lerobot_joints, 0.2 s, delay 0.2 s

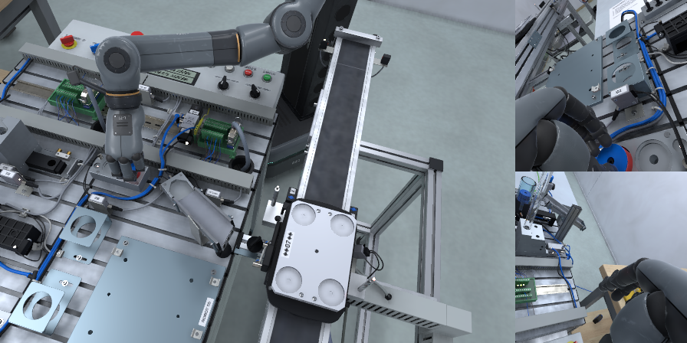R joints 96 45 -60 82 -110 88 -125, 606 3 1134, 0 0 -100, 100 0 0, 96, tips 17 -13 122, 29 106 124, 6 107 125, -18 107 121. L joints 45 36 -29 61 13 -87 82, 704 419 851, 0 -1 -100, -40 -92 0, 17, tips 16 -30 124, 25 -64 125, 6 -64 124, -13 -40 67. Torso joints 611. Camera 711 878 1514, -31 -42 -85, -87 49 8
{"right_j1.pos": 95.6, "right_j2.pos": 45.4, "right_j3.pos": -60.4, "right_j4.pos": 82.1, "right_j5.pos": -110.4, "right_j6.pos": 87.6, "right_j7.pos": -124.7, "right_grip.pos": 100, "right_thumb_x.pos": 16.8, "right_thumb_y.pos": -12.7, "right_thumb_z.pos": 121.9, "right_index_x.pos": 29.1, "right_index_y.pos": 105.9, "right_index_z.pos": 123.5, "right_middle_x.pos": 5.6, "right_middle_y.pos": 107.0, "right_middle_z.pos": 124.6, "right_ring_x.pos": -18.0, "right_ring_y.pos": 106.8, "right_ring_z.pos": 121.1, "left_j1.pos": 45.0, "left_j2.pos": 36.2, "left_j3.pos": -28.8, "left_j4.pos": 60.7, "left_j5.pos": 13.5, "left_j6.pos": -86.7, "left_j7.pos": 81.8, "left_grip.pos": 18, "left_thumb_x.pos": 16.4, "left_thumb_y.pos": -30.0, "left_thumb_z.pos": 123.7, "left_index_x.pos": 25.1, "left_index_y.pos": -64.3, "left_index_z.pos": 124.6, "left_middle_x.pos": 5.6, "left_middle_y.pos": -63.5, "left_middle_z.pos": 124.0, "left_ring_x.pos": -13.1, "left_ring_y.pos": -40.5, "left_ring_z.pos": 67.1, "t1.pos": 611.0}

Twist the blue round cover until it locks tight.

{"right_j1.pos": 95.6, "right_j2.pos": 45.3, "right_j3.pos": -60.5, "right_j4.pos": 82.0, "right_j5.pos": -110.4, "right_j6.pos": 87.6, "right_j7.pos": -124.7, "right_grip.pos": 100, "right_thumb_x.pos": 16.8, "right_thumb_y.pos": -12.7, "right_thumb_z.pos": 121.9, "right_index_x.pos": 29.1, "right_index_y.pos": 105.9, "right_index_z.pos": 123.5, "right_middle_x.pos": 5.6, "right_middle_y.pos": 107.0, "right_middle_z.pos": 124.6, "right_ring_x.pos": -18.0, "right_ring_y.pos": 106.8, "right_ring_z.pos": 121.1, "left_j1.pos": 45.3, "left_j2.pos": 35.8, "left_j3.pos": -29.1, "left_j4.pos": 60.1, "left_j5.pos": 13.3, "left_j6.pos": -86.3, "left_j7.pos": 81.9, "left_grip.pos": 21, "left_thumb_x.pos": 17.0, "left_thumb_y.pos": -28.6, "left_thumb_z.pos": 123.8, "left_index_x.pos": 25.0, "left_index_y.pos": -64.5, "left_index_z.pos": 124.7, "left_middle_x.pos": 5.6, "left_middle_y.pos": -65.4, "left_middle_z.pos": 124.1, "left_ring_x.pos": -13.2, "left_ring_y.pos": -40.7, "left_ring_z.pos": 66.3, "t1.pos": 611.0}
